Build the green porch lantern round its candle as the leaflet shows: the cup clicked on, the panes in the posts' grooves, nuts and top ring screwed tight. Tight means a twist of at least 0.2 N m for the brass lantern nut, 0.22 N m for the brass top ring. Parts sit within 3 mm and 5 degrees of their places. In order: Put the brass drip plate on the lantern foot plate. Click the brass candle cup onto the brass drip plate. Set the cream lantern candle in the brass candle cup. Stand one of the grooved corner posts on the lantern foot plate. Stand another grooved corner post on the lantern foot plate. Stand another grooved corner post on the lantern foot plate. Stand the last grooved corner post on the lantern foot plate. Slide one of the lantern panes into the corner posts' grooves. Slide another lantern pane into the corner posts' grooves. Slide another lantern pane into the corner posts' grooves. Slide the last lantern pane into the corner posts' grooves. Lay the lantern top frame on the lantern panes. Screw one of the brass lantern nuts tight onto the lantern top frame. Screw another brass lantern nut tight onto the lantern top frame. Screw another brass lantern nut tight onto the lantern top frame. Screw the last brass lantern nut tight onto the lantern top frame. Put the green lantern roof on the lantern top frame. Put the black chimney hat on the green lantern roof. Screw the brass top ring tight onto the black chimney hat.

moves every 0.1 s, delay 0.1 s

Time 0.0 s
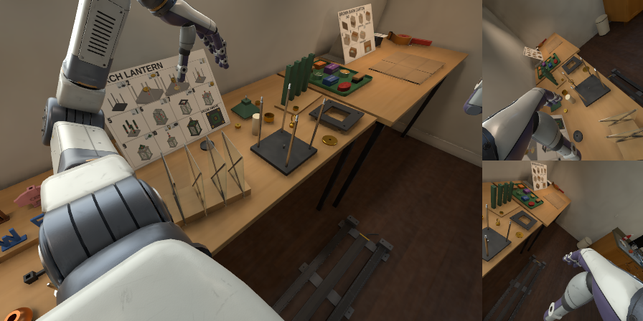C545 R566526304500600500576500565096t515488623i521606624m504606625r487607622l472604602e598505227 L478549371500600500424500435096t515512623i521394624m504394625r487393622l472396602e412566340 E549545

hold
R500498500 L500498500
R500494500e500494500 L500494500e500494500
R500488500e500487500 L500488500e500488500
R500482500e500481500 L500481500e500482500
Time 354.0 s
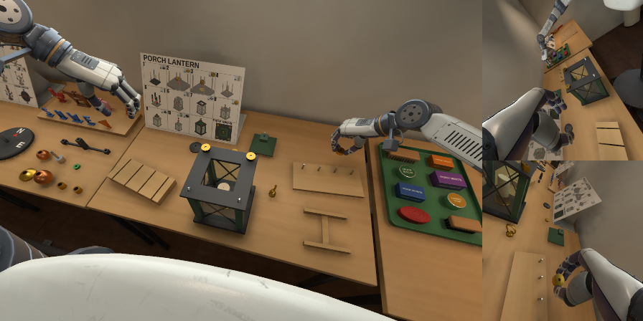C555 R576632353501600501418500557016t515530624i524563626m506558625r490543556l478541551e625570266 L426587346500600500400500499044t515483624i524423625m506424625r490460566l479461559e365550278 E514555

R453472480500483500500
R452474478499483501500t503512497m500496499
R453476477499483501500t502510497i498493498m500497499
R452477476499482500500t502512497i498492498
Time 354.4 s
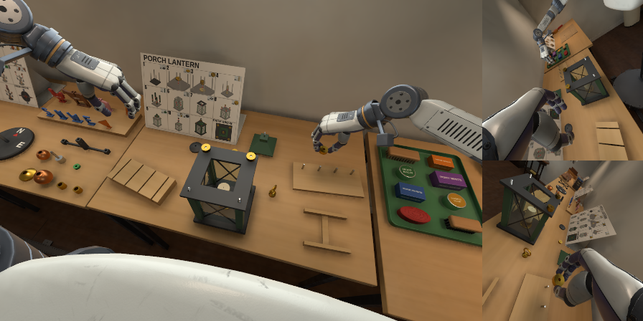C555 R559622346500600501408500538016t515530624i524564626m506558625r490543556l478541551e624567269 L426587346500600500400500499044t515483624i524423625m506424625r490460566l479461559e365550278 E514555

R451480475500482500500t502510498i498493498
R450481475500482500500i499493498m500497499e486492520
R450483476499482500500
R449484476499483501500
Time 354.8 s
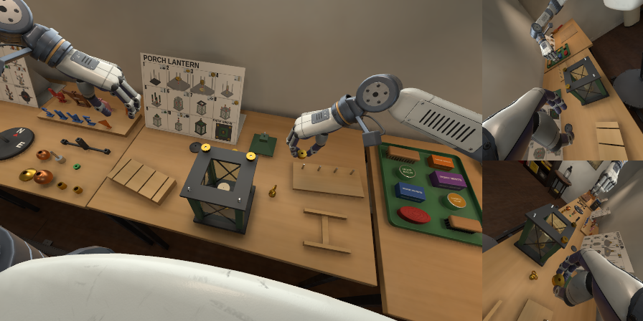C555 R536613334501600501400501510016t515529624i524564626m506559625r490543556l478541551e618563278 L426587346500600500400500499044t515483624i524423625m506424625r490460566l479461559e365550278 E514555

R448487477499483501500
R447489478500482500500
R446491479500482500500e465496530
R446492480500483500500e462496529
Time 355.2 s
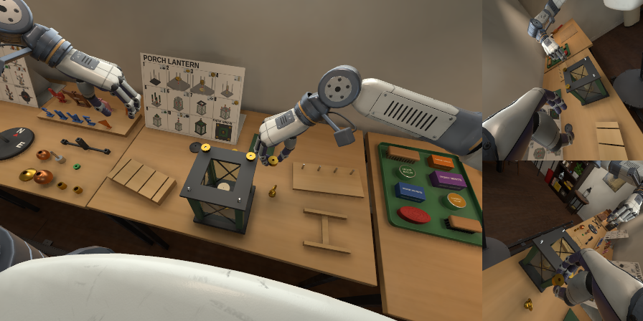C555 R516609326501600500401501488016t515529625i524564626m506559625r490543556l478541551e610563286 L426587346500600500400500499044t515483624i524423625m506424625r490460566l479461559e365550278 E514555

R446494482500483500500e458498528
R444496482500482501500e452501527
R444498484500483501500e449502524
R443500485500483500500t501512497i499492498e445503521
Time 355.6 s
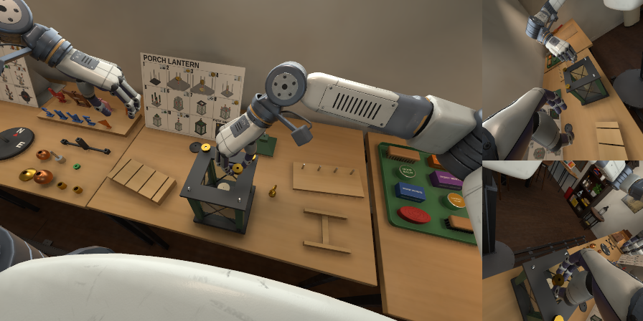C555 R494607318500600501407500463016t515529625i524564626m506559625r490543556l478541551e592562298 L426587346500600500400500499044t515483624i524423625m506424625r490460566l479461559e365550278 E514555

R444503486500483500500t501513496i498492497m500496498e443504517
R446507487500484500500t501514496i498491497e442503513
R456512490500488501500t502514496m500495498
R473517494
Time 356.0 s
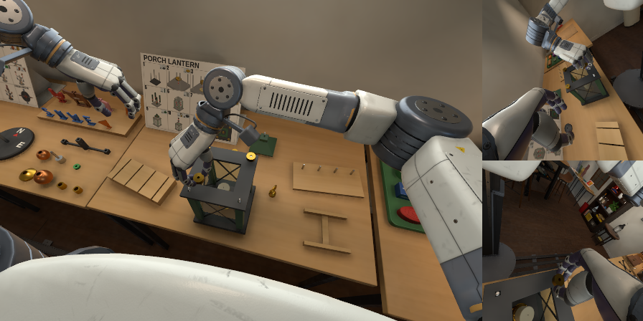C555 R469609312500600500419500441016t515530624i524564625m506559625r490543556l478541551e564564306 L426587346500600500400500499044t515483624i524423625m506424625r490460566l479461559e366550278 E514555

R488515498
R498508500t502512496m500496498
Rt502509497i499493498m500497499
hold
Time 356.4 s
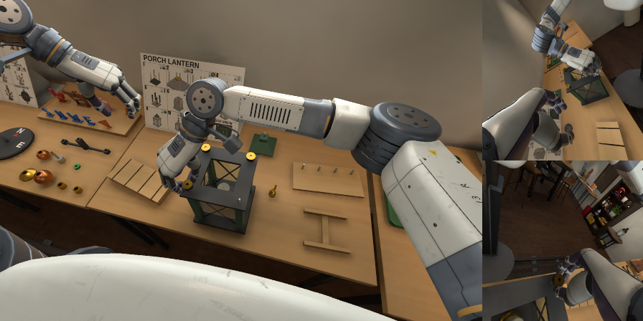C555 R466614312500600500420500440016t515530624i524564625m506559625r490543556l478541551e561567306 L426587346500600500400500499044t515483624i524423625m506424625r490460566l479461559e365550278 E514555

Rm500498499
R499500500
R498500501
R497501501
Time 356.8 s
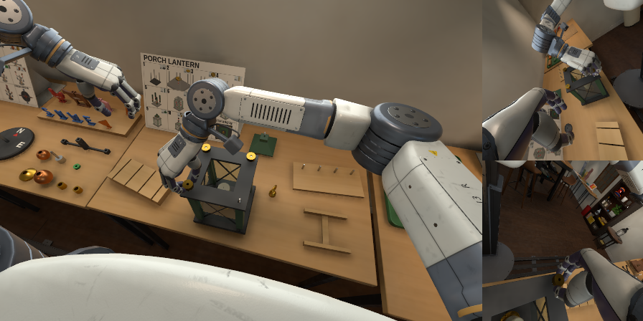C555 R466614312500600500420500441016t515529624i524564625m506559625r490543556l478541551e561567306 L426587346500600500400500499044t515483624i524423625m506424625r490460566l479461559e365550278 E514555

hold
hold
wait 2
R501500500
hold
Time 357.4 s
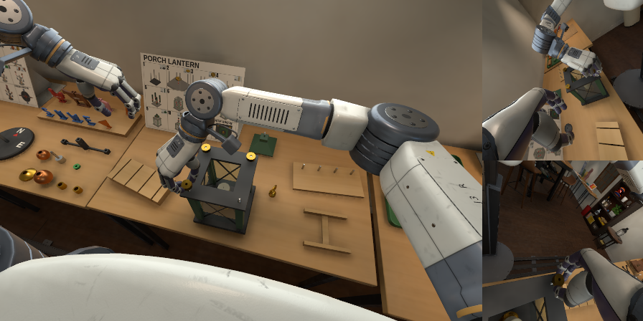C555 R465614312500600500420500441016t515529624i524564625m506559625r490543556l478541551e560567306 L426587346500600500400500499044t515483624i524423625m506424625r490460566l479461559e365550278 E514555

R501502500
R501503500
R500504500
R500503500
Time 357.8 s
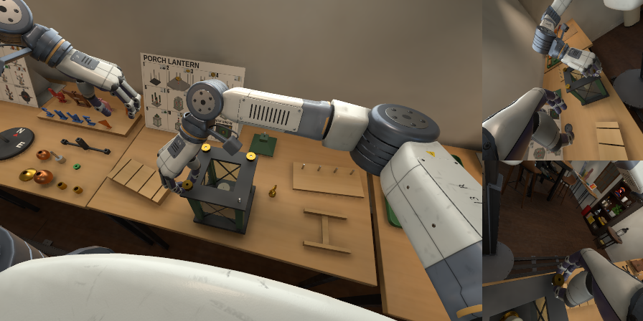C555 R465615312500600500420500441016t515529624i524564625m506559625r490543556l478541551e561567306 L426587346500600500400500499044t515483624i524423625m506424625r490460566l479461559e365550278 E514555

R500503500
R500504500
R500505500
R500505500
